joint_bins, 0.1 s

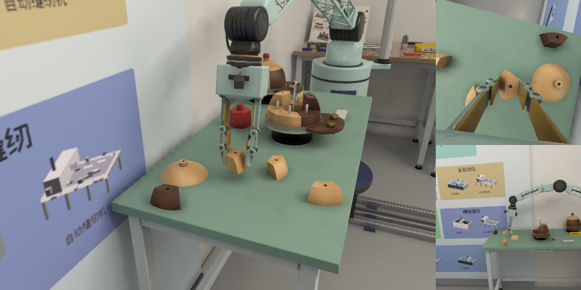R joints 25 64 46 2 59 -14, 1062 -460 69, 20 -5 -98, -21 -98 1, 47. Torso joints 41. Base. Camera 1923 -397 512, -90 -12 -43, -12 99 -2

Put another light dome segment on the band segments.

129 119 142 131 126 112 55 128 128 128 128
